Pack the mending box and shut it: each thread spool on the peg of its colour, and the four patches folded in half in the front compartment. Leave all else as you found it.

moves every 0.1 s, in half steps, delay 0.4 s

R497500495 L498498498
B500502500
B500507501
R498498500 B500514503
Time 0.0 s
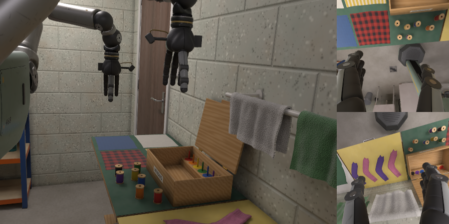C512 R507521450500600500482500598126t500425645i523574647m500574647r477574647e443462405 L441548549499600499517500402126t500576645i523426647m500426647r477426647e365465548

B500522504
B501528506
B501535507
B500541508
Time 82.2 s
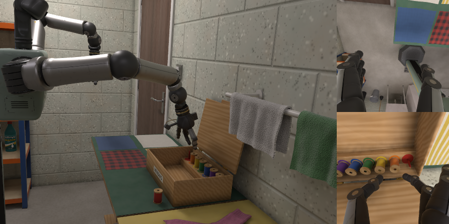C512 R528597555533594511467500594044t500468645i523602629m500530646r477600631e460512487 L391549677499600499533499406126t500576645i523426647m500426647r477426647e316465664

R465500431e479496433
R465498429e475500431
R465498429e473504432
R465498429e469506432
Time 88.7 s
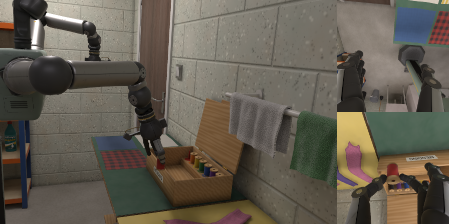C512 R498591495533594512467500595026t500478645i523578645m500522646r477578645e432516431 L391548676499600499533500406126t500576645i523426647m500426647r477426647e317465664

R526506573
R526504571
R528504572e539488570
R526506571e536488573
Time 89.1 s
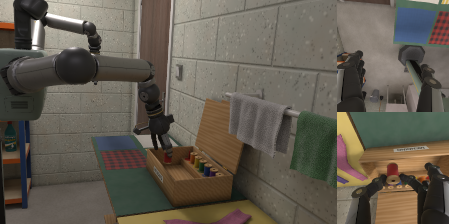C512 R504592511532594511468500595026t500478645i523578645m500522646r477578645e443511444 L391548677499600499533500406126t500576645i523426647m500426647r477426647e317465664

R526504573
R526504571
R526506571
R526506571
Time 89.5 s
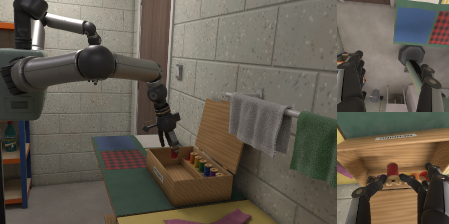C512 R511593526532594511468500595026t500478645i523578645m500522646r477578645e452509459 L391548677499600499533500406126t500576645i523426647m500426647r477426647e317465664

R528506572
R527504570
R525504569
R527504570
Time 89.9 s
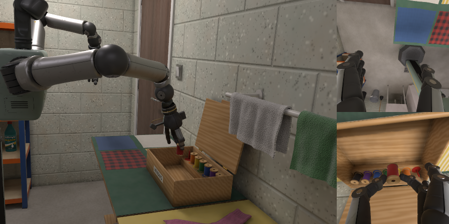C512 R517595542532594511468500595026t500478645i523578645m500522646r477578645e458510475 L391548677499600499533500406126t500576645i523426647m500426647r477426647e317465664

R525506565
R522504559
R515502543
R509500528
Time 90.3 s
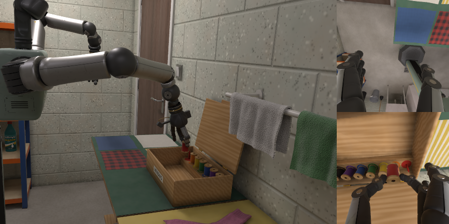C512 R524596558532594511468500595026t500478645i523578645m500522646r477578645e461512492 L391548677499600499533500406126t500576645i523426647m500426647r477426647e317465664

R506498515
R501498504
hold
hold
